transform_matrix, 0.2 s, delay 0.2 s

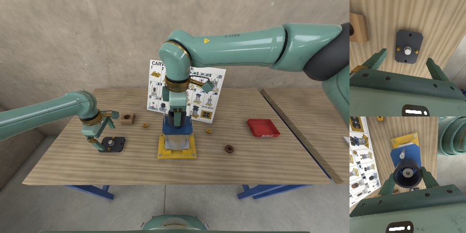R 453 -7 233, 0 0 -100, -100 -2 0, 65. L 457 318 77, -1 0 -100, -100 5 1, 106. Base. Head 0 48. Camera 163 0 546, 67 0 -74, 0 -100 0
right matrix: 0.016 -1.000 -0.003 0.453 -1.000 -0.016 0.001 -0.007 -0.001 0.003 -1.000 0.233; gripper: 0.065
left matrix: -0.051 -0.999 -0.011 0.457 -0.999 0.051 0.003 0.318 -0.002 0.011 -1.000 0.077; gripper: 0.106
base: 0.000 0.000 0.000
head: 0.001 0.839

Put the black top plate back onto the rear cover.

right matrix: 0.017 -1.000 -0.002 0.453 -1.000 -0.017 0.001 -0.008 -0.001 0.002 -1.000 0.234; gripper: 0.055
left matrix: 0.001 -1.000 -0.003 0.458 -1.000 -0.001 0.002 0.322 -0.002 0.003 -1.000 0.057
